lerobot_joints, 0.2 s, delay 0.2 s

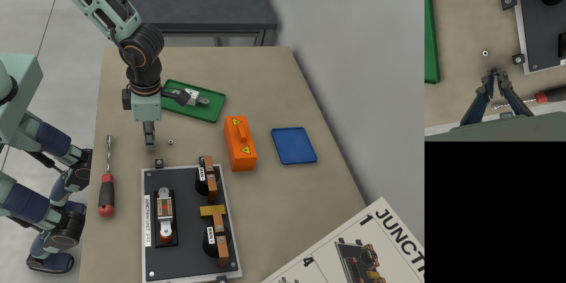R joints 6 22 -8 113 5 45 -25, 456 -100 28, 0 0 -100, 14 -99 -1, 9. Torso joints 297. Camera 555 -620 674, 7 63 -77, 100 0 9
{"j1.pos": 6.4, "j2.pos": 22.4, "j3.pos": -8.2, "j4.pos": 112.9, "j5.pos": 4.7, "j6.pos": 45.3, "j7.pos": -25.4, "grip.pos": 7, "t1.pos": 296.7}

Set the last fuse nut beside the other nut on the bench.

{"j1.pos": 6.4, "j2.pos": 22.7, "j3.pos": -8.2, "j4.pos": 113.1, "j5.pos": 4.8, "j6.pos": 44.8, "j7.pos": -25.5, "grip.pos": 0, "t1.pos": 296.7}
